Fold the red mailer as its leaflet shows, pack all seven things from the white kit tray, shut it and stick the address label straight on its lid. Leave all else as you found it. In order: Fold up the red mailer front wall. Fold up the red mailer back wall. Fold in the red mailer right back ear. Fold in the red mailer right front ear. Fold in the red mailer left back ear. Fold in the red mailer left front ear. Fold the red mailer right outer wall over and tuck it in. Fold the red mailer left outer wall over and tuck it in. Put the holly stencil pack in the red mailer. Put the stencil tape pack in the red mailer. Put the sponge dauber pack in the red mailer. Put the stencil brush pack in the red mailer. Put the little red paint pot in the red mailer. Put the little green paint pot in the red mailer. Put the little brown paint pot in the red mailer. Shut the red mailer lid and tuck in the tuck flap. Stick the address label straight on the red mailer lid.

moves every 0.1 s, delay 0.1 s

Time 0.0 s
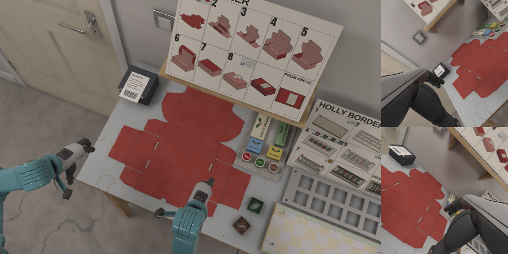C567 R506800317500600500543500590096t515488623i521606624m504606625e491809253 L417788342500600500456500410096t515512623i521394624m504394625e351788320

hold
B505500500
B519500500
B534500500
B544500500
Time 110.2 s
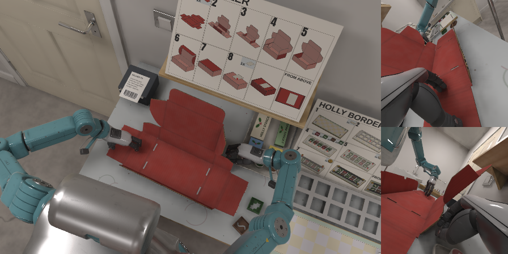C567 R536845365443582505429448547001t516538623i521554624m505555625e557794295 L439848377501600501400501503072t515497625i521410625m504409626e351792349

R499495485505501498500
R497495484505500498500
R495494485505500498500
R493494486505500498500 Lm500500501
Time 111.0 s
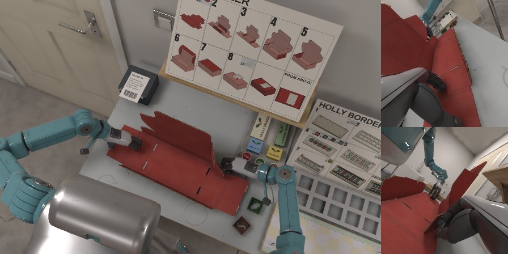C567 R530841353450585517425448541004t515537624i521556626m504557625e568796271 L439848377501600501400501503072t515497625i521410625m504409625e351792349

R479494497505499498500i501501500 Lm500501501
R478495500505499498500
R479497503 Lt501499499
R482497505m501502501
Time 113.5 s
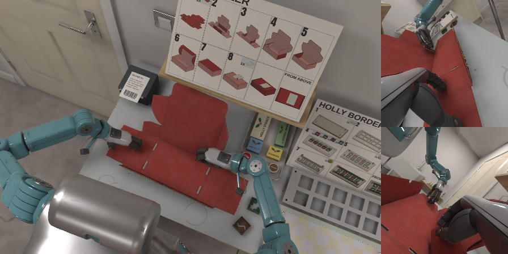C567 R510839363452585523423447536004t515537624i521557625m505556625e563799277 L439848377501600501400501503072t515497624i521410625m504410625e351792349

R500501501
hold
Lt499501501
Rm499501501
Lm501499502
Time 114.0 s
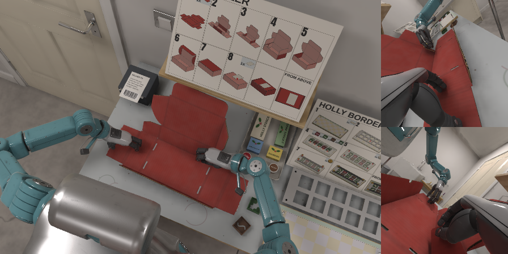C567 R510839363452585523423447536004t515537624i521557625m505556625e563800277 L439848377501600501400501503072t515497625i521409625m504410625e351792349

Lt499501500
hold
hold
Lt499500499m500499501
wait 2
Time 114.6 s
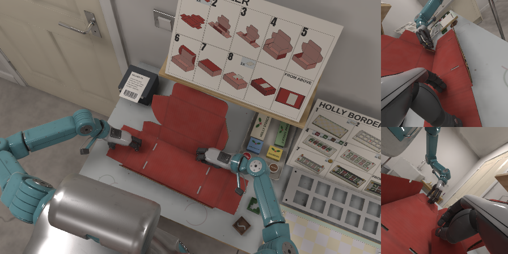C567 R510839363452585523423447536004t515537624i521557625m504557625e563800277 L439848377501600501400501503072t515497625i521409625m504410626e351791349

hold
Rm501500500
hold
hold
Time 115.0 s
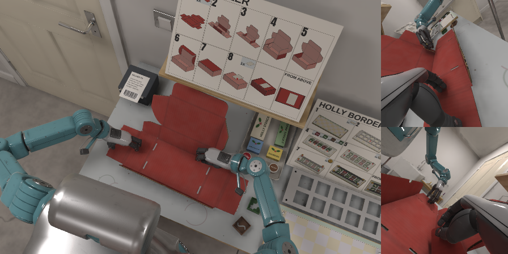C567 R510839363452585523423447536004t515537624i521557625m504557625e563800277 L439848377501600501400501503072t515497624i521409625m504410625e351791349

Lt500499500
Lm501499501
hold
Rm499500500
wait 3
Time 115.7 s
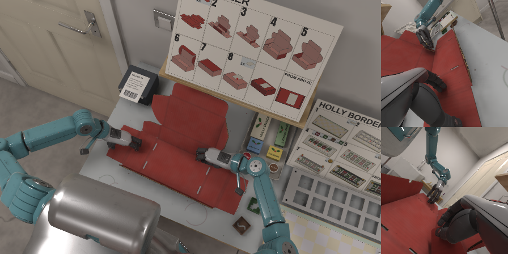C567 R510839363452585523423447536004t515537624i521557625m504556625e563800277 L439848377501600501400501503072t515497624i521409625m504409625e351791349

Lt500499500
hold
hold
Lm500499501
hold
Lt501499501
Rm501500500
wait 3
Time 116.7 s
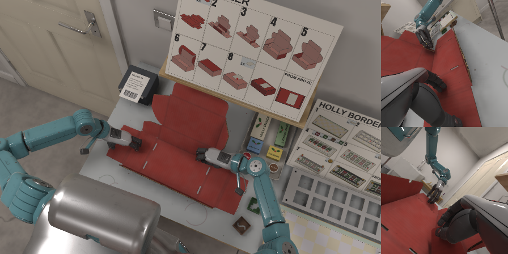C567 R510839363452585523423447536004t515537624i521557625m504556625e563800277 L439848377501600501400501503072t515497625i521409625m504409625e351791349

R503498493 Lm500500501
R508496484
R513496480m499500500
R516497481
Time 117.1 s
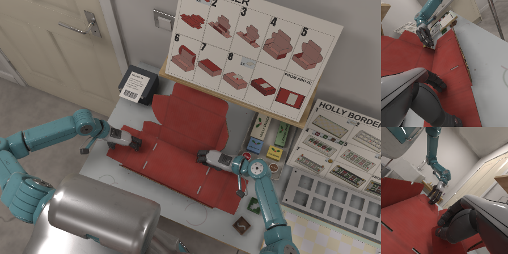C567 R511838360452585523423447536004t515537624i521557625m505556625e565799274 L439848377501600501400500503072t515497625i521409625m504409625e351792349

R519500484
R522503488e508494488 Lt501499499
R523505492498500501500
R524506497497500502500 Lm501500501
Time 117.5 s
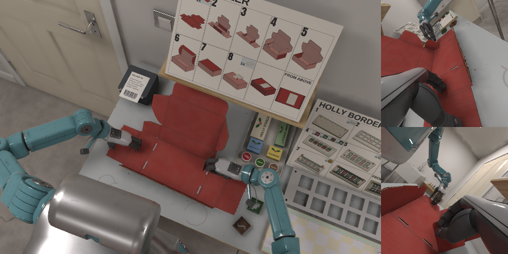C567 R519838352452585523423447536004t515537624i521557625m504556625e568797267 L439848377501600501400501503072t515497625i521409625m504409625e351792349

R523506501495500502500
R521505503495500502500
R512498493499500500500
R504491480502500498500
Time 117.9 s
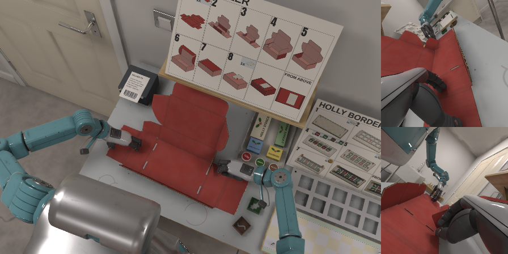C567 R529840352450585518425447539004t515537624i521557625m504556625e568796268 L439848377501600501400501503072t515497624i521409625m504409625e351792349

R500487472504500498500 Lt500499501m500500501
R499486474504500498500
R499492484503500499500
R499497495
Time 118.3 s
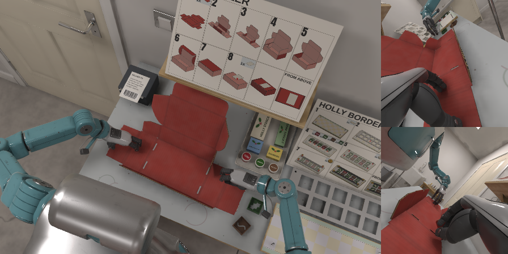C567 R530835342452585522424447537004t515537624i521556625m504556625e572793257 L439848377501600501400501503072t515497624i521409625m504409625e351792349

hold
hold
hold
R498496484502500499500e505490483
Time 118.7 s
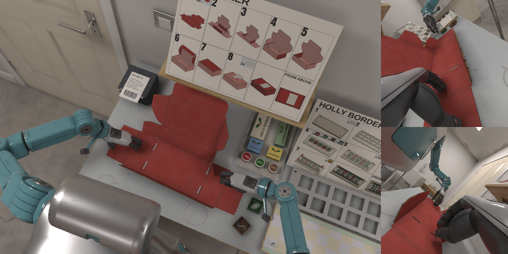C567 R530834341452585523424447536004t515537624i521556625m504556625e573792255 L439848377501600501400500503072t515497625i521409625m504409625e351792349

R495493467504500497500
R491494459506500497500
R487497461506500497500
R483501462507499497500
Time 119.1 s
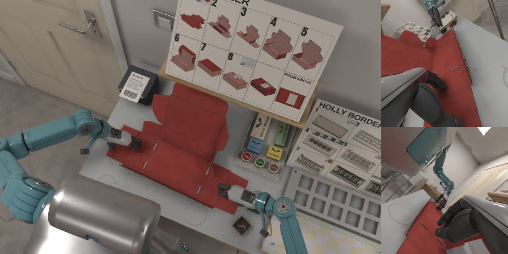C567 R527832328455585529422447533004t515537624i521556625m504556625e575786243 L439848377501600501400500503072t515497625i521409625m504409625e351792349

R479506463508499497500
R476512467508500497500e500483477
R476517474507500497500
R478523490505500497500 Lm500500502
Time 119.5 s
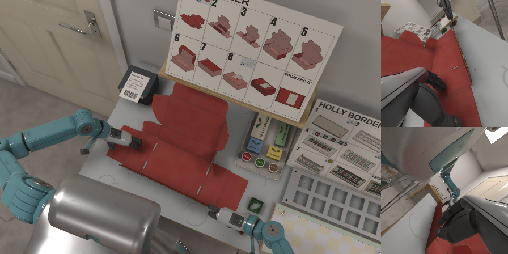C567 R518835313460583538419448527004t515537624i521556625m504556625e576778231 L439848377501600501400500503072t515497625i521409625m504409625e351792349

R481525505
R490519513501499500500
R498510513 Lt500499499
R506503511498500501500 Lm500500501
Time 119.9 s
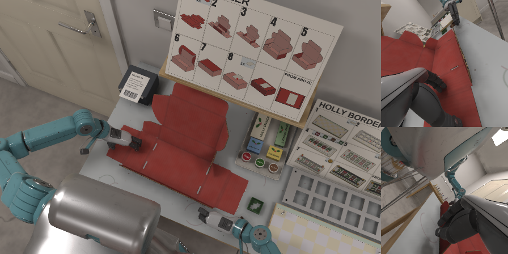C567 R512844315461582541418448525004t515537624i521556625m504556625e573785231 L439848377501600501400501503072t515497625i521409625m504410626e351792349

R509499509496500502500
R511496511495500502500
R511496512495500502500
R510496514495501502500 Lt500500501
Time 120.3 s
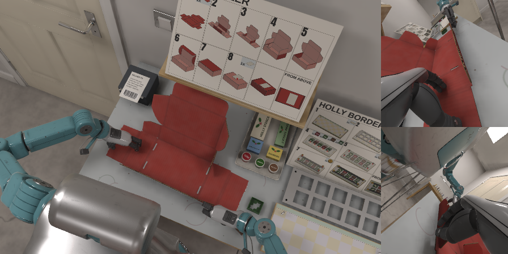C567 R516843319459583537419448527004t515537624i521556625m504556625e573787234 L439848377501600501400501503071t515496624i521409625m504410625e351792349

R508496516495501502500
R505495519495500502500m501500500 Lm501500501
R502495521495500503500
R497495522495500503500 Lt500501500
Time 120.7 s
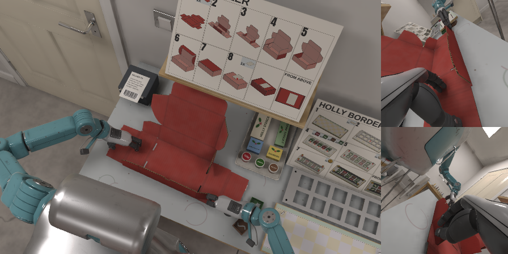C567 R518841325456584531421447531004t515537624i521556625m504556625e573789240 L439848377501600501400501503071t515496625i521409625m504410625e351792349

R493495522495500502500e499505523
R490495521495500502500m499502501
R489496519495500502500m499503501 Lt499501500
R487497515
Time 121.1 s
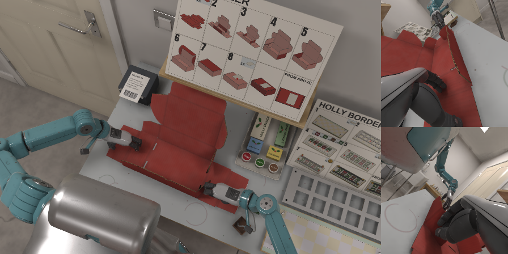C567 R515840334453585524423447535003t515537624i521556625m505555625e572792249 L439848377501600501400501503071t516496625i521409625m504410625e351791349

R485498513 Lm501499501
R483498510m500503501
R482499508
R482500505m500500501
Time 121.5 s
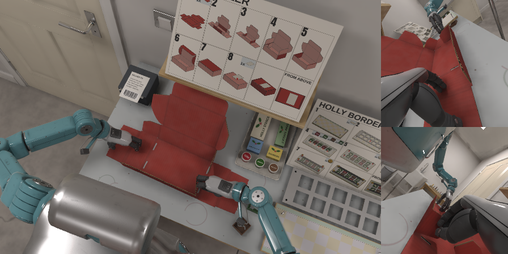C567 R509839338452585523423447536004t515537624i521555625m504558626e571795255 L439848377501600501400501503071t516496625i521409625m504410625e351791349

R482501504m500499500 Lt498502500
R483502501m500498499
R484503499i501502500
R486502497
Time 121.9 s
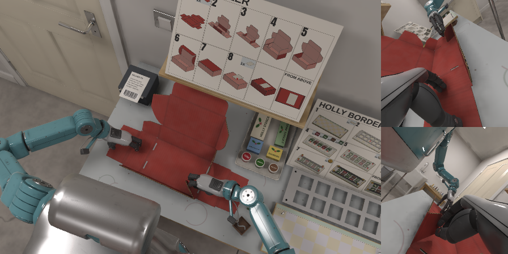C567 R502839339452585523423447536004t515537624i521555625m504557625e569797258 L439848377501600501400501503071t516496625i521409625m504410625e351791349

R488502497i501502501 Lt498502499
R493502498
hold
Lm500498501
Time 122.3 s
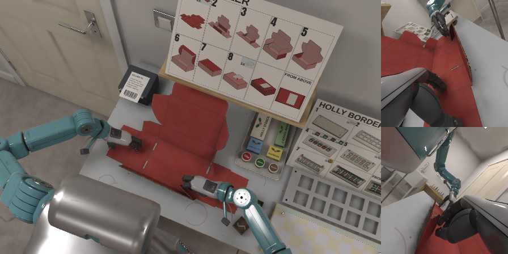C567 R498840338452585523423447536004t515537624i522557626m504556625e568798258 L439848377501600501400501503072t515497624i521409625m504410625e351791349

hold
Ri499501500
hold
Ri499500500
Lm501498501
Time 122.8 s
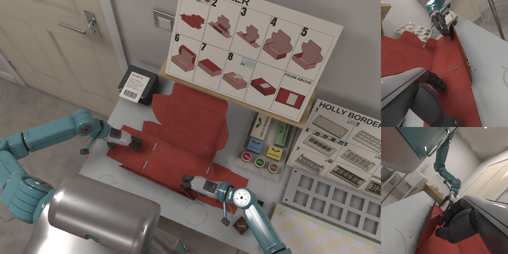C567 R498840338452585523423447536004t515537624i521557626m504556625e568798258 L439848377501600501400501503073t514497624i521409625m504410625e351791349

Lt500500501
Ri501500500
hold
hold
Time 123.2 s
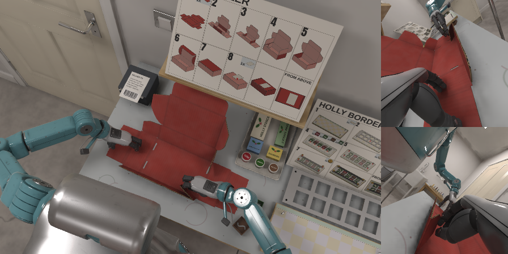C567 R498840338452585523423447536004t515537624i521557626m504556625e568798258 L439848377500600501400500503072t515497625i521409625m504409625e351791349

hold
Ri500499499
hold
Lm501499502
Lt501500500
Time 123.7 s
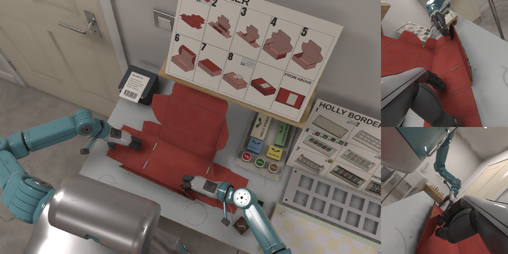C567 R498840338452585523423447536004t515537624i521556625m504556625e568798258 L439848377500600501400500503072t515497625i521409625m504409625e351791349

hold
Lt501500499
Ri500500501
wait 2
Ri499501500 Lm500498501
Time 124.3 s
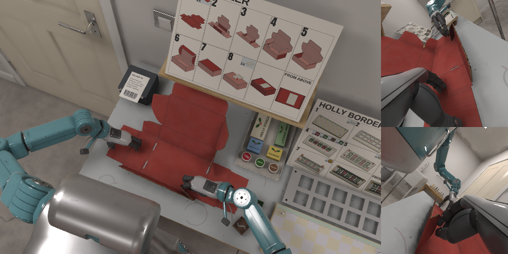C567 R498840338452585523423447536004t515537624i521556626m504556625e568798258 L439848377501600502400501503072t515497624i521409625m504410626e351791349

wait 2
Ri500501500
Lt500499501
Ri501501500
hold
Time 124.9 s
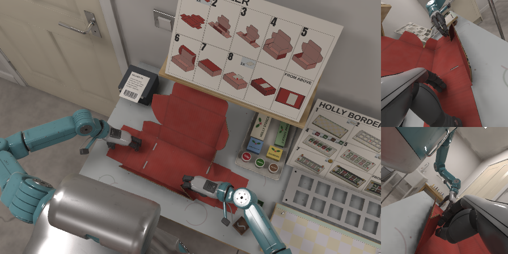C567 R498840338452585523423447536004t515537624i520556625m504556625e568798258 L439848377501600501400501503072t515497624i521409625m504410625e351791349

hold
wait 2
Ri500500501
hold
hold
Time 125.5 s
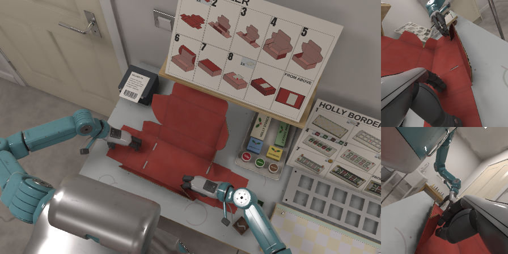C567 R498840338452585523423447536004t515537624i521557626m504556625e568798258 L439848377501600501400501503072t515497625i521409625m504409625e351791349

hold
R510498503e504495500
R520497504
R525497502i500500499
R525499498
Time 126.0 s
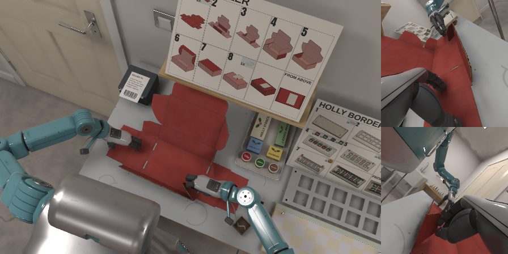C567 R502839339452585523423447536004t515537624i521556626m504556625e570796258 L439848377501600501400501503072t515497625i521409625m504409625e351791349

R524501494
R523503490 Lt500500499
R519503487501500499500
R516503486502500498500 Lm501499501
